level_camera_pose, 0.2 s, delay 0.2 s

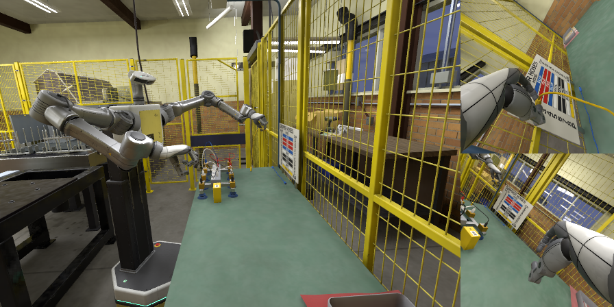R -158 255 860, 43 88 21, 79 -48 39, 12, tips 16 30 123, 18 71 124, 7 47 81, -11 43 72. L 234 212 1635, 47 85 -21, -31 39 87, 2, tips 18 -37 122, 19 -62 123, 7 -49 68, -11 -46 60. Base. Camera 1369, -1 22 98, 100 4 0
R460564465543588521579452539012t500500500i500500500m500500500r500500500 L558553659547585479469539587002t500500500i500500500m500500500r500500500 B500500500

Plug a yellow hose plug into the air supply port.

R461564465543588521579452539013 L556547637545584471465547581000t500494498i501505498m500500499r500499500
